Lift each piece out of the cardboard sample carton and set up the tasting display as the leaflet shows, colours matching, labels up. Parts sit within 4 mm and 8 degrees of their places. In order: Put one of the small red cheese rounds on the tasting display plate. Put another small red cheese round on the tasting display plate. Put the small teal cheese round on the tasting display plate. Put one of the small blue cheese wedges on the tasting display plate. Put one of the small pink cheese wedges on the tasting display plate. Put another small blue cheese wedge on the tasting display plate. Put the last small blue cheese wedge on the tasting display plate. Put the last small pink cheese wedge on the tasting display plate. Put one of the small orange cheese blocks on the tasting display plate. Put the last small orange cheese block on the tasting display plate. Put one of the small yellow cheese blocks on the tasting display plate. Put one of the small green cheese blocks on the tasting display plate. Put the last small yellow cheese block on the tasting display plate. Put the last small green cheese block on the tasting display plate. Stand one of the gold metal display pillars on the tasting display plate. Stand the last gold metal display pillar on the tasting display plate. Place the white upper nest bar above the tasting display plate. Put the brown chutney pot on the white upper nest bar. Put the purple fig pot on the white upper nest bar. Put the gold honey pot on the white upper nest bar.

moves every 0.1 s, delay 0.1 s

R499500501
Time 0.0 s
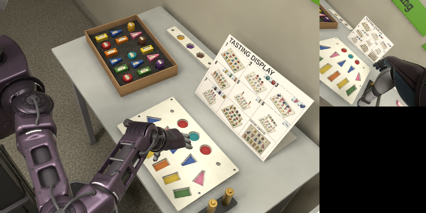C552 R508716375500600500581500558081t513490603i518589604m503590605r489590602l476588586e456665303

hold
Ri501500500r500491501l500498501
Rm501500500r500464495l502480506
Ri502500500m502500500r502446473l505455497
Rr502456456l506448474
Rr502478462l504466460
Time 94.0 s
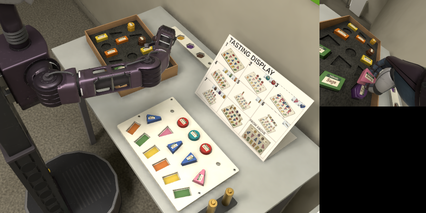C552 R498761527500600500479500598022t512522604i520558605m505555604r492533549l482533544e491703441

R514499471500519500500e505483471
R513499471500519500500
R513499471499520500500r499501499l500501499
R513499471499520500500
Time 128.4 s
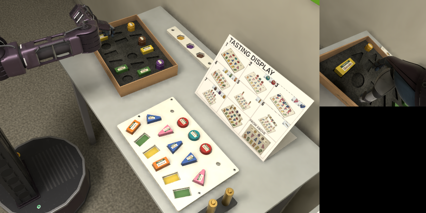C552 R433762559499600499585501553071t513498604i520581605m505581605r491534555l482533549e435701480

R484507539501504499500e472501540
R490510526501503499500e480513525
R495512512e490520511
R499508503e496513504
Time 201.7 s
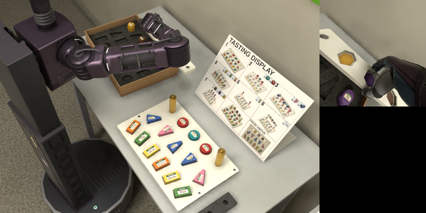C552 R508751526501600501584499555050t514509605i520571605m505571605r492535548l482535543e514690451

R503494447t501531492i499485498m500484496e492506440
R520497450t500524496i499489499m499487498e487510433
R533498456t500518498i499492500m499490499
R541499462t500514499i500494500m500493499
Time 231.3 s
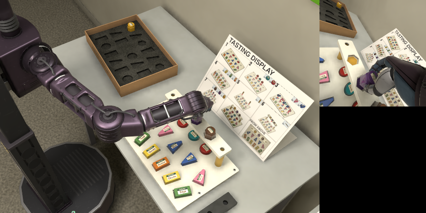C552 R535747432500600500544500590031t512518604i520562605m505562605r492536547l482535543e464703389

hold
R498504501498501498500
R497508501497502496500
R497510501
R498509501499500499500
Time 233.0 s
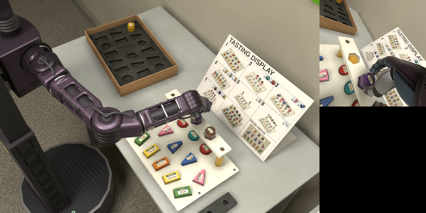C552 R535747433504600497545501589042t512513604i520568605m505568605r492536547l482535543e463703388

R481480544r500500503
R478491550r500500503l500500502
R476498553500500501500r500500502l501500501
R476500553501501501500l501500501
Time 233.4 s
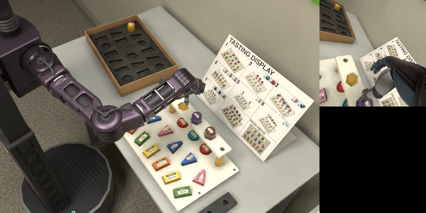C552 R528739448504600497546501589051t512508604i520571605m505571605r492535553l482533548e464702389

R476500554r500500502
R477500553r500500501l500500501
R477499553l500500501
R476500553500501501500r500499501e517493527
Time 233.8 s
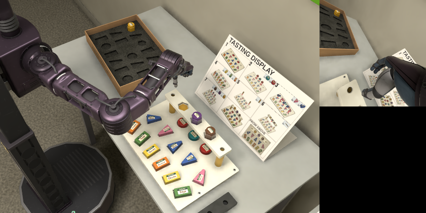C552 R518739470503600498547501588051t512508604i520571605m505571605r492534555l482533549e470701396

R476500553e518492529
R476499553501501500500e518490534
R476499553
R476499553501501500500
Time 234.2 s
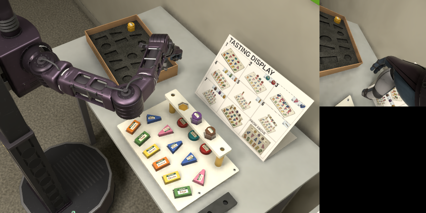C552 R509739492502600498548501588051t512508604i520571605m505571605r492534556l482533550e478698408

R476500553
R476500553
R476499552501501500500
R475499553e506494550
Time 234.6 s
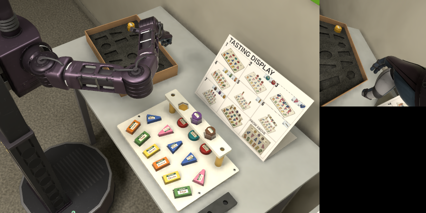C552 R500739514502600498549501587051t512508604i520571605m505571605r492534556l482533550e484695427

R476499552e502492551
R476500552501501500500e499495551
R476500552e495496552
R476499553
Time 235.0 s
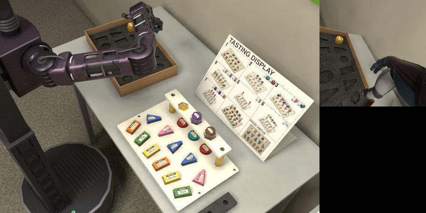C552 R489739538501600499550501587051t512508604i520571605m505571605r492534556l482533550e484692454

R476499552501500500500
R475499553501501500500
R476499552
R476500552501501500500
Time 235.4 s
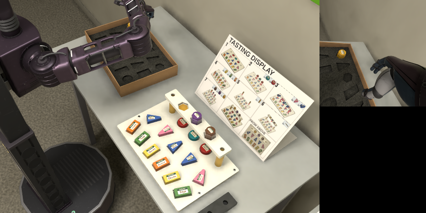C552 R479739560500600499551501586051t512508604i520571605m505571605r492534556l482533550e478692476

R476503551e472504548
R478507547e469504546
R484513535e475509533
R490517522501501500500
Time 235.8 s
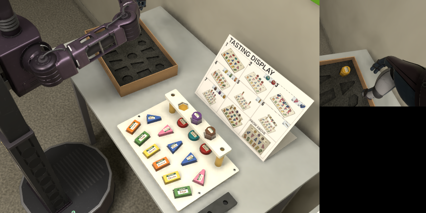C552 R470741580500600499551501586051t512508604i520571605m505571605r492534556l482533550e466695494

R496512509
hold
hold
hold
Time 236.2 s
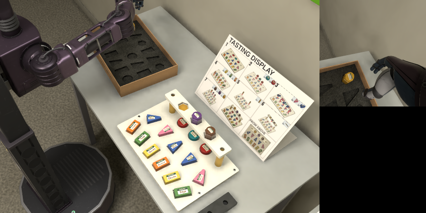C552 R469745584500600500552500585051t512508604i520571605m505571605r492534556l482533550e464697497

hold
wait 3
R499500499
hold
hold
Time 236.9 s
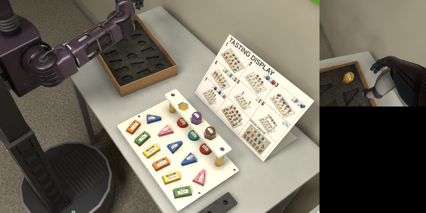C552 R469745584500600500552500585051t512508604i520571605m505571605r492534556l482533550e464697496

hold
B501504500
B502515500
B504525500
B504527501
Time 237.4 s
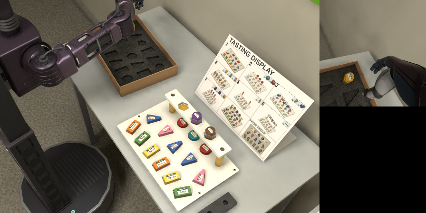C552 R468745585499600500552500585051t512508604i520571605m505571605r492534556l482533550e463697498

B503516501
hold
hold
hold
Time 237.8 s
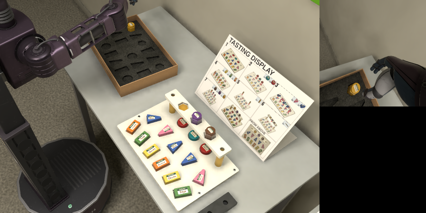C552 R462746594500600499552500586051t512508604i520571605m505571605r492534556l482533550e459697505

hold
R496500503
hold
hold
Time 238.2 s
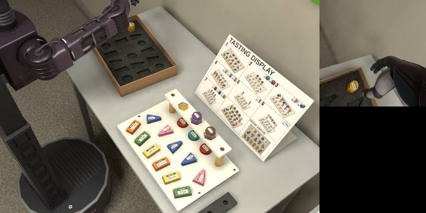C552 R463746592500600500552500585051t512508604i520571605m505571605r492534556l482533550e459697504

hold
hold
hold
R498512501
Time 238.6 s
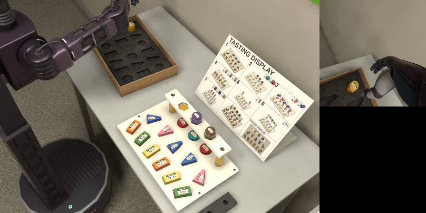C552 R463745592500600500552500585051t512508604i520571605m505571605r492534556l482533550e459697504

R498526502
R498536502
R498536501
R498530500
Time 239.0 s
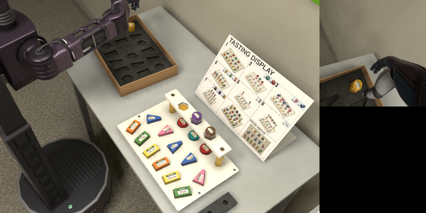C552 R463756593500600500552500585051t512508604i520571605m505571605r492534556l482533550e458705506

R499523499
R499516499
R499509500
R499504500
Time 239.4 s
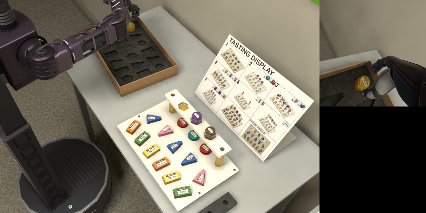C552 R463765593500600500552500585051t512508604i520571605m505571605r492534556l482533550e457709506

hold
hold
hold
R499511500t500504500i500498500m500499500
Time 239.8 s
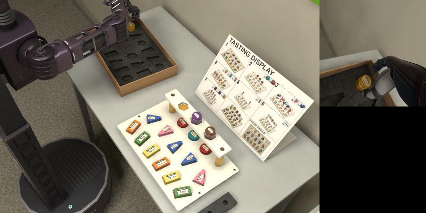C552 R463766593500600500552500585051t512508604i520571605m505571605r492534556l482533550e457709506

R499522500t501510500i500495500m500496500r500500498l500500499e495510504
R498524499t500505500i500497500m500498500r499500500l500500501
R499516499500500499500t500499500i500499500
R499508499i500501500r500500501l500500501
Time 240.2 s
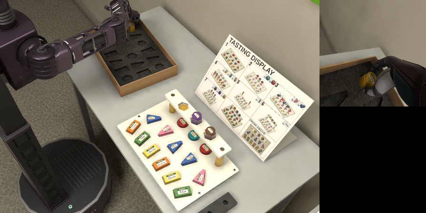C552 R463774593500600500552500586041t513514604i520567605m505568605r492534555l482533550e456712507

hold
R499500500
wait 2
R499498500t500511500i500490500m500489500
Rt500505500i500498500m500498500
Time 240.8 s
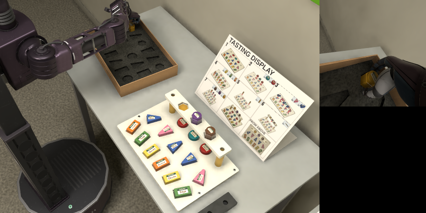C552 R463775593500600500552500585045t512510604i520568605m505568605r492534556l482533550e455714507

Rt500504500i500496500m500497500
Rt500499500i500495500m500499500
Rt501506499i500496500m500495499r500500499l500500499
R499499499t501513497i499493499m500492498r500500498l500500498
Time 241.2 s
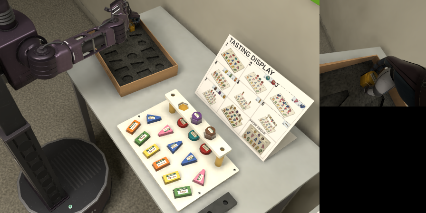C552 R463775593500600500552500585035t512515605i520562605m505563605r492534556l482533550e455714507

R499497499t502519495i499493498m500491497r500500497l501500498
R499493500t501518496i499492498l501500498
R499483500i499491498m499491498r500500498l501501498
R499472499i499490498r500500498
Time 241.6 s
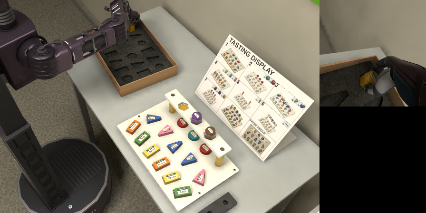C552 R463773593500600500552500585031t513518604i520561605m506561605r492534553l482533548e456713507

R500458497r500500498l500500498
R501449492i499491498r500500498l500500498e513468490
R506448482500499500500
R510455471t501518496r500500498l500500498
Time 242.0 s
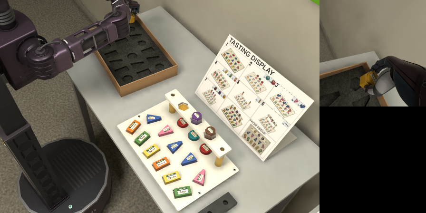C552 R464756590501600500552499586031t512517604i520561605m505561605r492533551l482534546e460704504

R516465460499499500500
R519475452499499500500
R521486449m500491497r500501499l500501499e526489450
R521493447500499500500e523494448
